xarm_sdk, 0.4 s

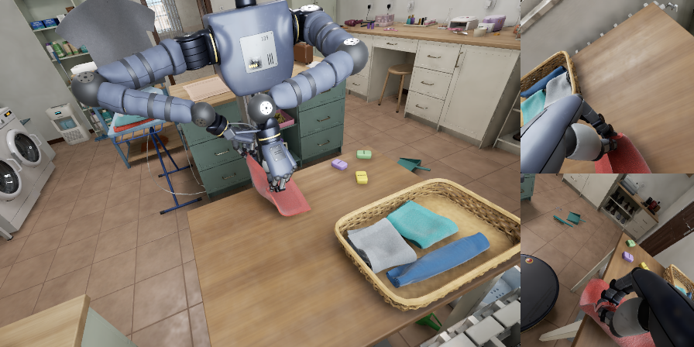R 289 -159 126, 0 0 -100, 0 100 0, 0, tips 16 44 122, 24 57 125, 6 55 124, -10 43 56, -22 41 51. L 499 -144 131, -26 -9 -96, -95 -14 27, 0, tips 13 -38 126, 20 -49 125, 8 -50 126, -10 -43 56, -22 -42 51. Base. Camera 1017 -300 584, -78 19 -59, 34 93 -15
right.set_servo_cartesian([289.4, -159.3, 125.6, -180.0, 0.3, -179.7])
right.set_gripper_position(0)
right.move_thumb(16.1, 44.4, 122.1)
right.move_index(24.0, 56.9, 124.5)
right.move_middle(6.4, 54.8, 123.9)
right.move_ring(-10.1, 42.6, 55.6)
right.move_little(-21.7, 41.5, 50.6)
left.set_servo_cartesian([498.6, -144.4, 131.2, 164.1, -3.0, -80.9])
left.set_gripper_position(0)
left.move_thumb(13.1, -38.1, 125.5)
left.move_index(20.3, -49.4, 125.3)
left.move_middle(7.7, -50.2, 126.0)
left.move_ring(-10.1, -43.4, 55.7)
left.move_little(-21.8, -41.8, 50.9)
base.move(0.0, 0.0, 0.0)

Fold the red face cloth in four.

right.set_servo_cartesian([288.8, -162.2, 122.4, -179.7, 0.2, -179.7])
right.move_thumb(17.7, 61.2, 113.8)
right.move_index(21.7, 46.5, 120.4)
right.move_middle(5.5, 45.1, 119.0)
right.move_ring(-10.3, 42.8, 55.3)
right.move_little(-21.3, 41.5, 50.6)
left.set_servo_cartesian([498.7, -146.8, 127.0, 164.2, -3.1, -80.9])
left.set_gripper_position(1)
left.move_thumb(17.8, -69.2, 112.0)
left.move_index(19.5, -35.2, 119.4)
left.move_middle(4.5, -36.5, 118.0)
left.move_ring(-10.3, -43.7, 55.5)
left.move_little(-21.1, -41.0, 51.8)
